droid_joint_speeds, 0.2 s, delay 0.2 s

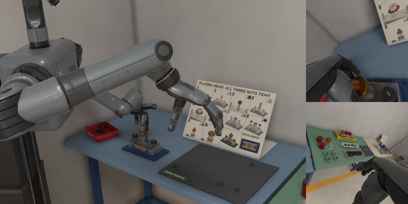R joints 49 92 -32 109 -99 71 -145, 544 -269 439, 0 0 -100, 100 0 0, 96, tips 17 -13 122, 29 106 123, 6 107 125, -18 107 121. L joints -30 57 -19 129 5 -97 127, 303 429 107, 1 0 -100, 0 -100 0, 62, tips 17 -8 124, 27 -86 125, 6 -86 125, -13 -40 66. Torso joints 816. Camera 549 -1168 853, -11 93 -35, 99 10 -7

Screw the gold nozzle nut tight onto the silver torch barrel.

[-0.01, 0.04, 0.02, 0.04, 0.02, -0.01, 0.02, 0.00, 0.000, 0.000, 0.000, 0.000, 0.000, 0.000, 0.000, 0.000, 0.000, 0.000, 0.000, 0.000, -0.05, 0.01, 0.02, 0.03, -0.01, 0.01, 0.01, 0.47, -0.001, -0.037, 0.000, -0.004, 0.040, 0.000, 0.000, 0.043, 0.000, 0.000, 0.000, 0.000, 0.000]
